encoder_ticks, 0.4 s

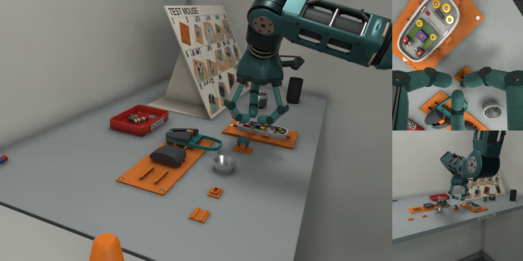R joints 41 6 95 -42 -87 -110, 292 -295 60, -5 -6 -100, 40 91 -7, 20, tips 0 -18 137, 16 9 137, -16 9 137. Torso joints 814. Base. Camera 633 317 307, -31 -87 -38, -95 30 8
2512,2113,3126,1568,1058,792,20,0,-18,137,16,9,137,-16,9,137,814,0,0,2048

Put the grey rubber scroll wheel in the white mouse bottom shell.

2484,2081,3148,1595,1151,697,20,0,-17,136,16,9,137,-16,9,137,814,0,0,2048
